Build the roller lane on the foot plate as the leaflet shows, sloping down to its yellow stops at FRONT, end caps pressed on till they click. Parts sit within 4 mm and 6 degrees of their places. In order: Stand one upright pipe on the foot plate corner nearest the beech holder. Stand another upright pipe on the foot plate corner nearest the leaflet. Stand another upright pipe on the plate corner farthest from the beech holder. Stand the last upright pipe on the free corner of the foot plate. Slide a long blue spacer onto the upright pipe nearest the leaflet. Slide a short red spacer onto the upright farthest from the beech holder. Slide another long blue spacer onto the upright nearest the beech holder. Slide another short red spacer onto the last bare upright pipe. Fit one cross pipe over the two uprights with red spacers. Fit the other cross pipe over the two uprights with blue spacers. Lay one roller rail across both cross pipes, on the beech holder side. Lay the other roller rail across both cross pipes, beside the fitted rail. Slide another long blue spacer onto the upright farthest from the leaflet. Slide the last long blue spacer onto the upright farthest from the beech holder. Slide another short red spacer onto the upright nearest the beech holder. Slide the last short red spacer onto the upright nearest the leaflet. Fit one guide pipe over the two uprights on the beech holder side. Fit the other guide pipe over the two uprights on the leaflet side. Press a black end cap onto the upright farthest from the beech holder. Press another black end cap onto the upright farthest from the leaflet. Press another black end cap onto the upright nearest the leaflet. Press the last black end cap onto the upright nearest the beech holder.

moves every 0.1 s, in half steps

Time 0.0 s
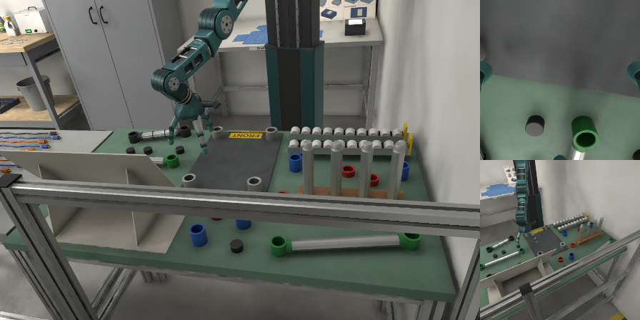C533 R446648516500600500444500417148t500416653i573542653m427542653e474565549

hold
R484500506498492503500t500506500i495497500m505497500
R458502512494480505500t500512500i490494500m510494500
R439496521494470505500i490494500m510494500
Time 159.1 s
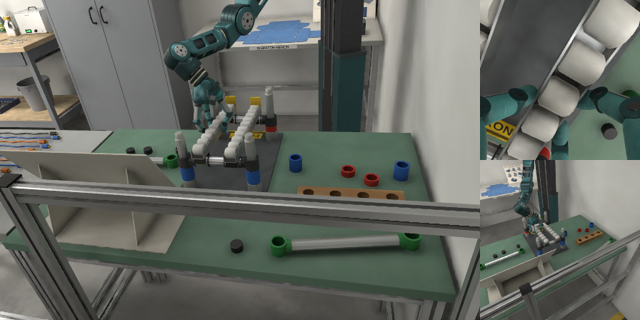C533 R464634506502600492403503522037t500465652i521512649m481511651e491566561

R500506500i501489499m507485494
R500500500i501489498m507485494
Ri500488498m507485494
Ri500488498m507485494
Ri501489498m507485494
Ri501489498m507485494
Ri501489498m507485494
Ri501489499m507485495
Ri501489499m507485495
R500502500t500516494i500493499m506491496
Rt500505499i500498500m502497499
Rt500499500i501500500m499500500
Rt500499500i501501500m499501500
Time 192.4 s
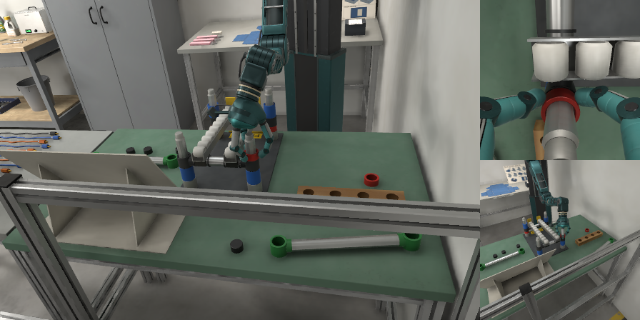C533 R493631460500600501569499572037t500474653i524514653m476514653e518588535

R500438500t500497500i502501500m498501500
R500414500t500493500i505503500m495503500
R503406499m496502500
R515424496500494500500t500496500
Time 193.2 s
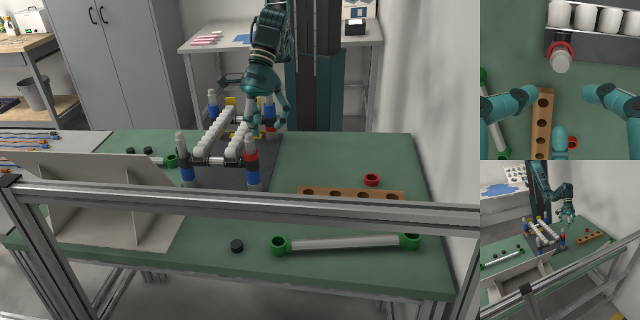C533 R506611458500600501559499581052t500465653i530517653m470517653e522584530

R624548493500466500500
R625550499500468500500
R623550502498470499500
R621554504499470497500
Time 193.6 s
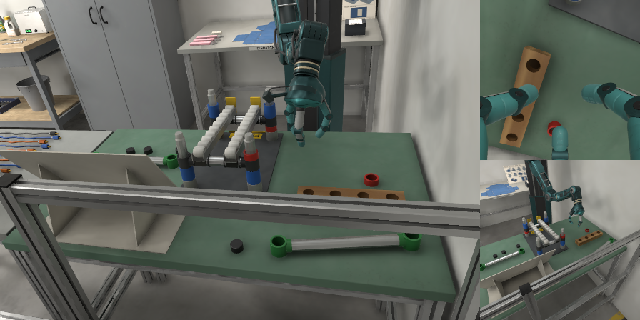C533 R533621457499600501538500593053t500465653i530517653m470517653e533587534

R621558504499468497500
R619566504499466497500
R614568504500466500500
R608566502500466500500
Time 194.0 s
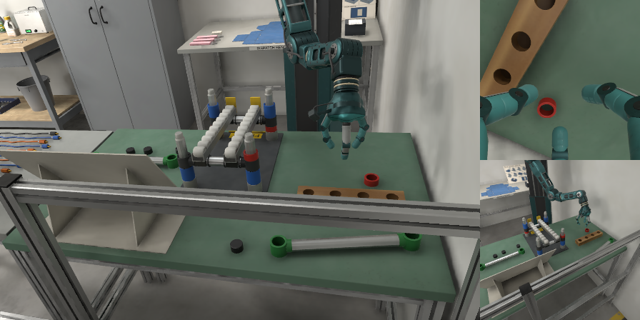C533 R558635458499600501514499599053t500465653i530517653m470517653e542588537

R597562501498468499500
R575552501499474497500
R552536502499482497500
R526518501
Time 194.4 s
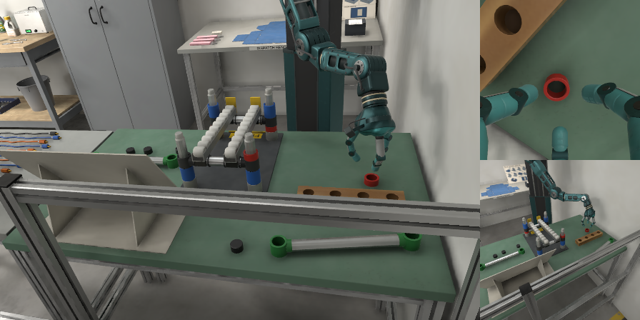C533 R575646459499600502495498600053t500465653i530517653m470518653e548586536

hold
R498498499498500499500
R498498499
hold
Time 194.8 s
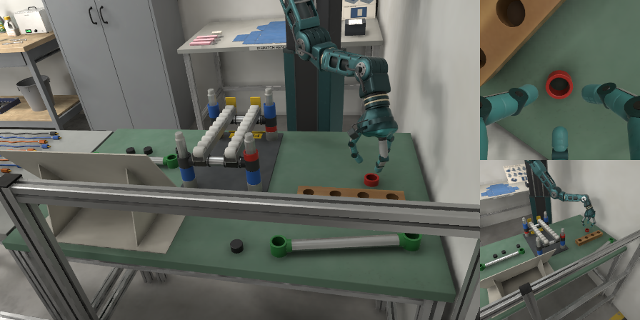C533 R576647459500600501494499600053t500465653i530517653m470518653e548586536

hold
R501530498
R499560497497500501500
R498568499
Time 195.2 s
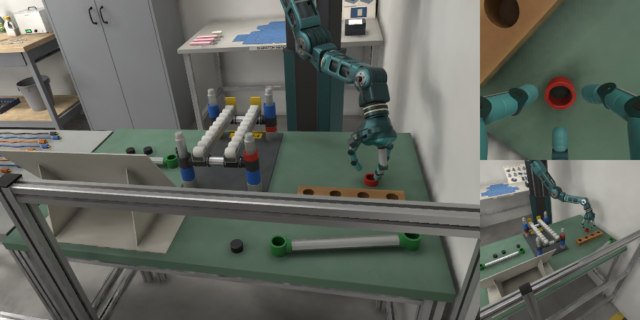C533 R576653458500600501494499600053t500465653i530517653m470518653e548585535

R500556500t500503500i497498500m503498500
R500536500t500505500i495497500m505497500
R500518500t500505500
R500506500t500505500i495497500m505497500
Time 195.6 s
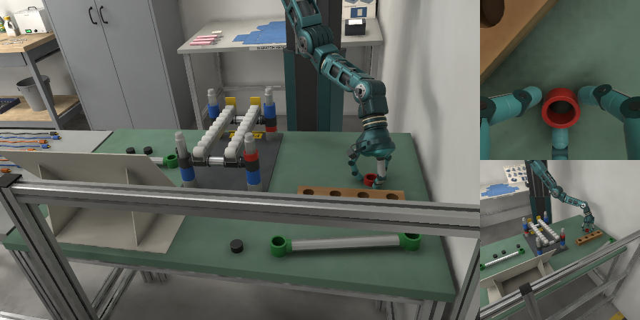C533 R576662458500600500494500600043t500470653i526515653m474515653e549583534

Rt500505500i495497500m505497500
Rt500505500i495497500m505497500
Rt500505500i494497500m505497500
Rt500502499i496498498m503498498
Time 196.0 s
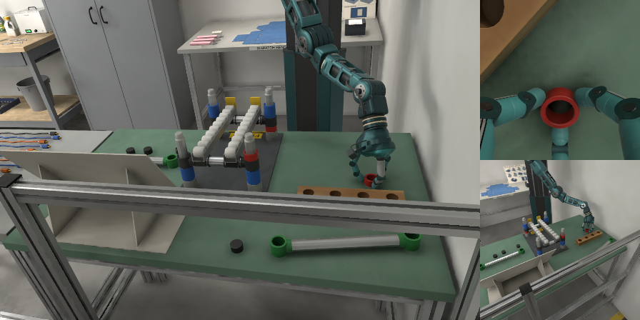C533 R576662458500600500494500600035t500474653i523513654m477513653e549584534

Rt500507497i490494495m510494495
Rt500512495i484491492m516491492
Rt500514494i482490491m517490492
hold
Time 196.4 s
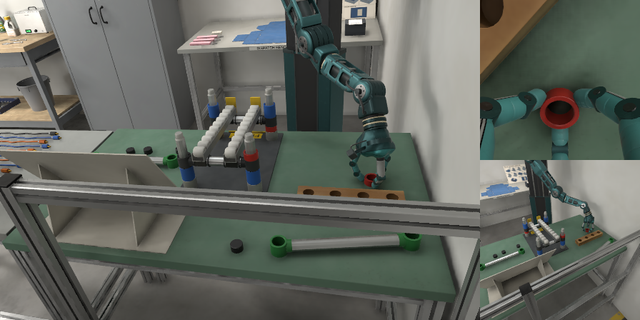C533 R576662458500600500494500600033t500475652i521512652m478512652e549584534

hold
R500474500
R496446499501502498500
R476426500501508498500
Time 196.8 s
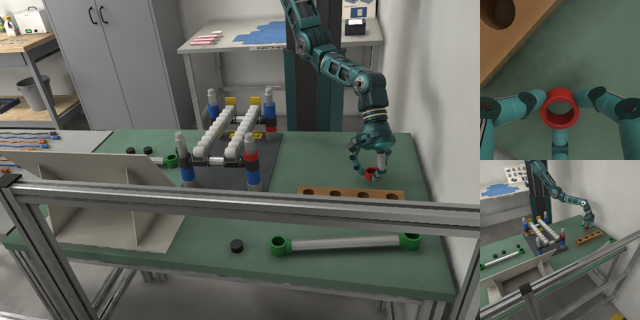C533 R575654458501600500495500600033t500475652i521512652m478512652e548585535

R451418500502518501500
R431410498502526501500
R415408497500532500500
R406412498500536500500
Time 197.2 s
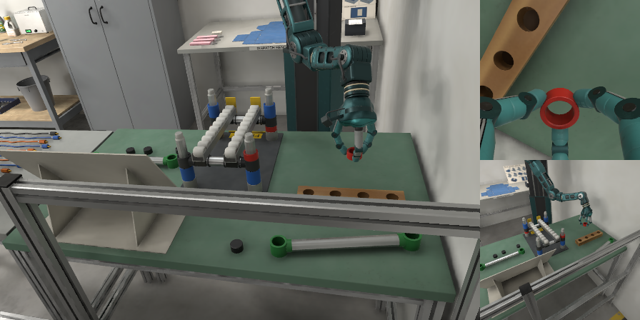C533 R560635458501600499515501599033t500475652i521512652m478512652e543588538

R402414500502538501500
R398418500502540501500
R394422502502540501500
R390428504502542501500
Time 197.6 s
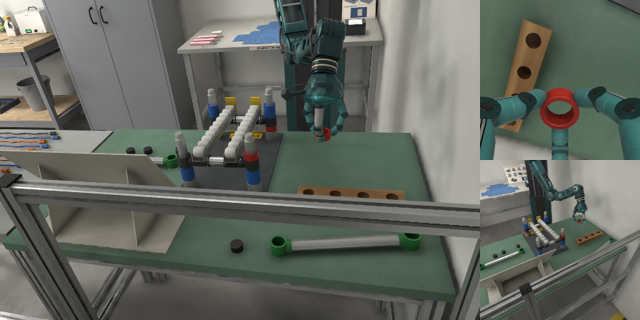C533 R541620458501600499539501592033t500475652i521512652m478512652e536588535

R386434506502544501500
R382442508502548501500
R378452511502550501500
R376462514502550501500
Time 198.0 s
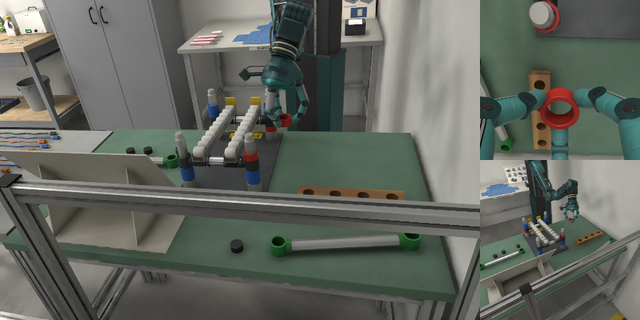C533 R513607460501600499571500571033t500475652i521512652m478512652e528584530

R375470516502552501500
R374482517502552501500
R373490519502554501500
R370498522502554501500
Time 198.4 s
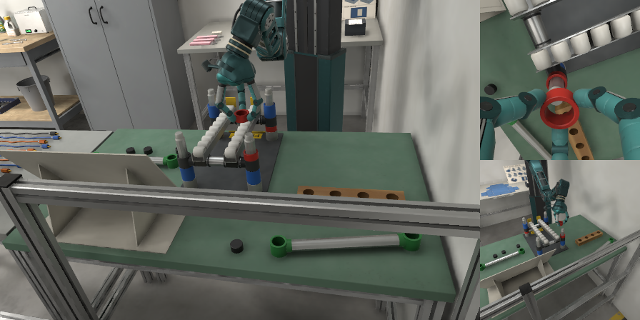C533 R487604464501600500592499538033t500475652i521512652m478512652e516580526

R372504523499554502500
R374508524499554502500
R375510523501554503500
R383514521502552501500
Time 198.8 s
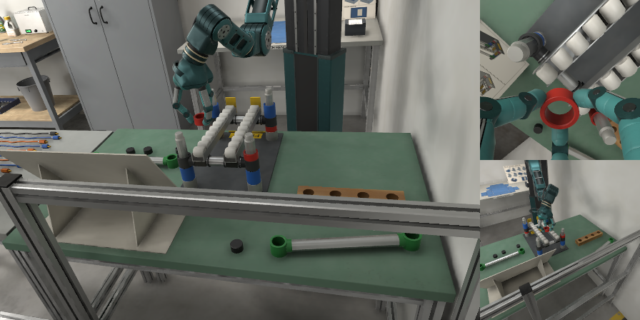C533 R460606469501600500600499499033t500475652i521512652m478512652e503575525

R396518520500546500500
R421524516499534502500
R450526509501522503500
R478516504501510503500
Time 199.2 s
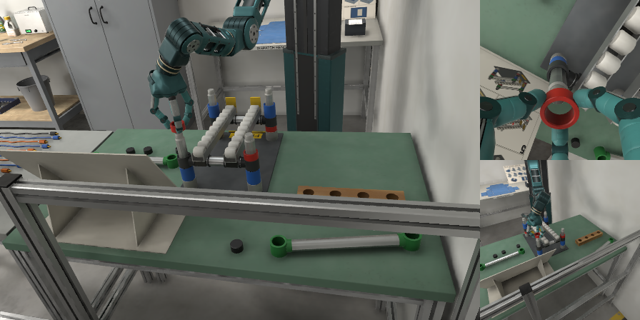C533 R445611472501600500597499477033t500475652i521512652m478512652e494568523

hold
hold
hold
R500512500
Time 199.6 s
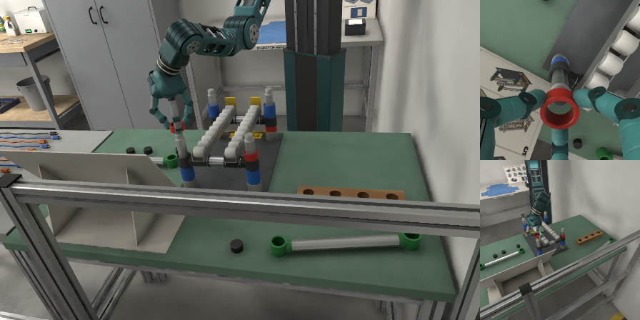C533 R444611471500600500597500477033t500475652i521512652m478512652e493568523

R500524500
R500528500
R502528501
R502530501
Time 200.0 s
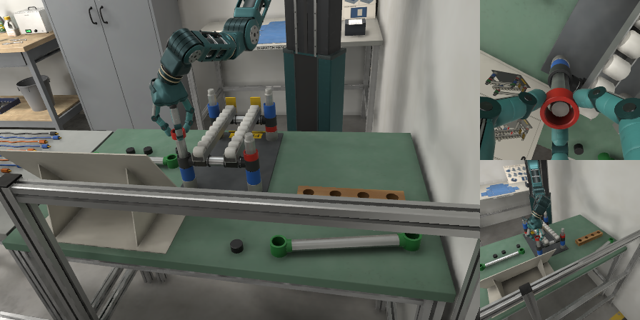C533 R445617472500600500597500477033t500475652i521512652m478512652e494569524

R502536501
R500544500
R500552500
R498552499
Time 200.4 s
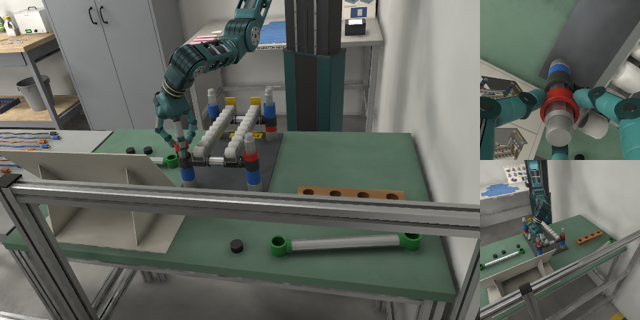C533 R445627472500600500597500477033t500475652i521512652m478512652e494570525

R500544500
R500526500
hold
hold
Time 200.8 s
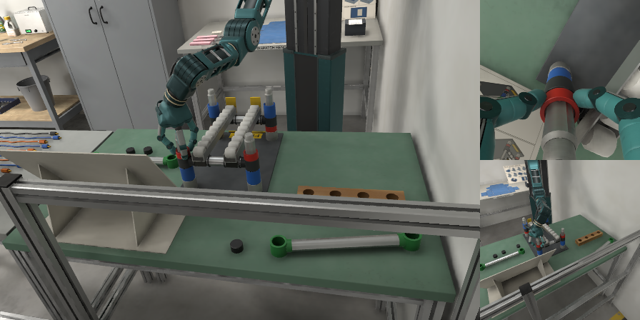C533 R445631472500600500597500477033t500475652i521512652m478512652e494570525

hold
R500498500t500509496i487493494m512493494
R500496500t500503499i495498498m504497498
Rt500499500i501500500m499500500
R500494500t500499500i501501500m499501500
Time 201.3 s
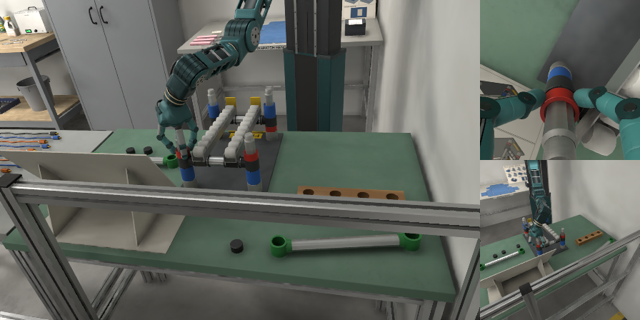C533 R445631471500600500597500477035t500474652i522513653m477513652e494571525

R500472500t500498500i501501500m499501500
R500442500t500498500i502501500m498501500
R500416500t500494500i506503500m495503500
R502404501
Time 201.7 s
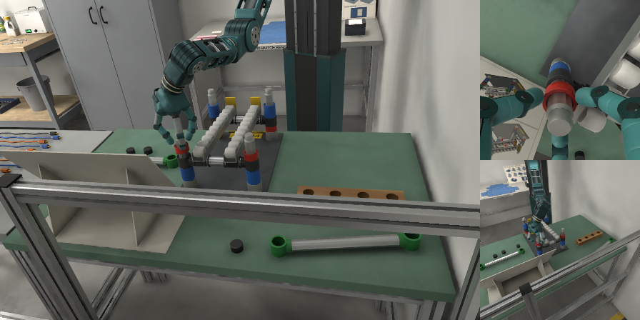C533 R445623471500600500597500477039t500472652i524514653m476514652e494570525

R510414500500496500500
R524438500501488498500m498501500
R551468504501472498500t500494500i506503500m494503500
R573490504500460500500t500492500i507504500m493504500
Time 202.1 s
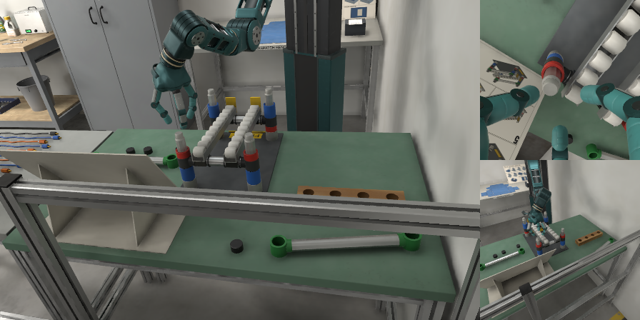C533 R450606472500600499599500487051t500466652i530517653m471517652e496571524

R573502504500462500500
R557506503503470499500t500497500
R530506502501482498500
R509504501
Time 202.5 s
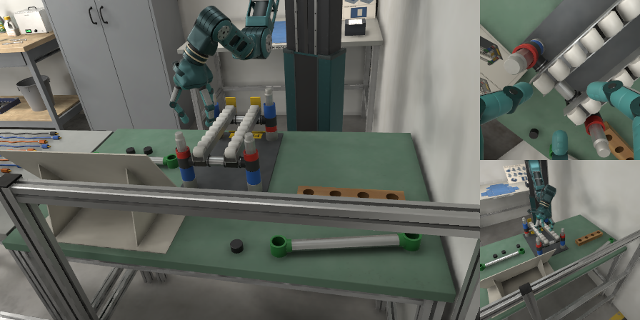C533 R462607472500600500600500508064t500459652i535520653m465520652e503578528

hold
hold
B501500501
B507500508
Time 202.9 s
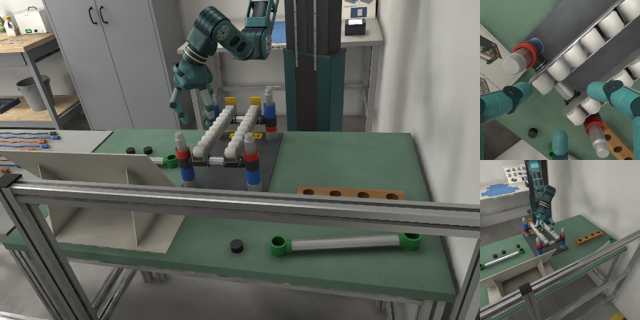C533 R462607472500600500600500509065t500459652i536521653m465520652e503579528

B519500521
R499502494 B533501533
B546501541
R494508488 B555501550
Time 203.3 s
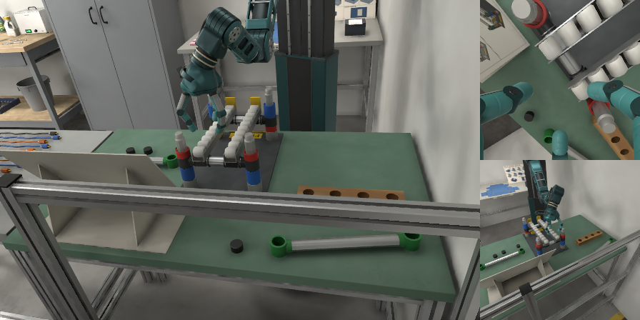C533 R468606459500600499598500518065t500459652i536521653m465520652e503578515

R497506491 B560502558
B562502564
B561502564
B556502560
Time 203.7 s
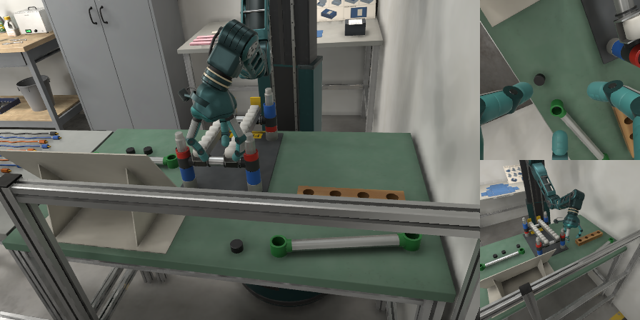C533 R478607427501600500593500536065t500459652i536521653m465520652e503578489

B547501552
B536500540
B524500526
R499494509 B510499513
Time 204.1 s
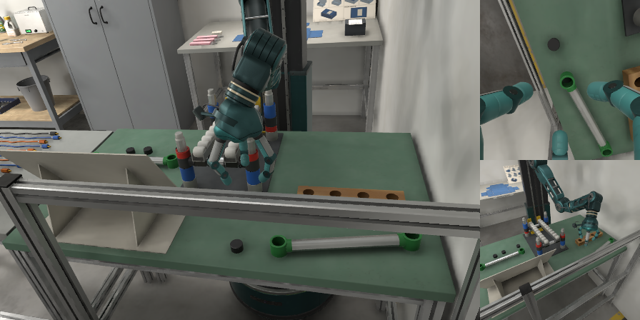C533 R491608404500600500587499549065t500459652i536521653m465520652e506578472

hold
hold
hold
hold
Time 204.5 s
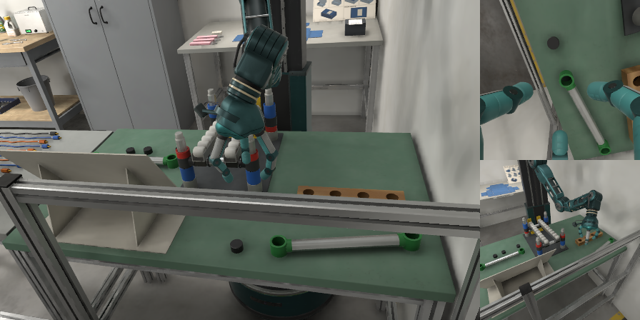C533 R492606405500600500587500549065t500459652i536521653m465520652e506578472

hold
hold
R499500502
hold
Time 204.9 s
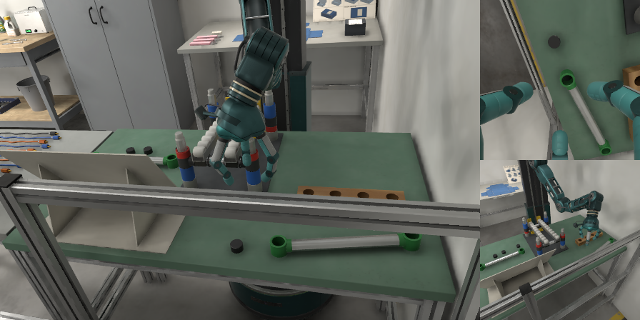C533 R492607404500600500587500550065t500459652i536521653m465520652e506578472

hold
hold
R522518500500488500500 B500500500
R545536505500476500500
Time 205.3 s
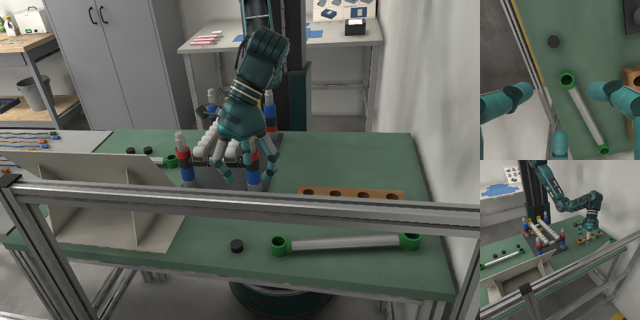C533 R492607404500600500586500550065t500459652i536521653m465520652e507579473

R573552514500466500500
R590560521500458500500
R602568517500450500500
R603572506500444500500
